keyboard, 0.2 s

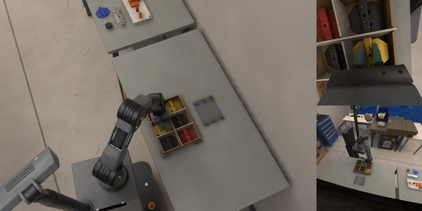R 53 1571 538, 23 82 -53, -92 0 -39, 20. Base. Camera 1613, 2 92 39, 100 -2 0

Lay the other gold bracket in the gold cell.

> f9 x20
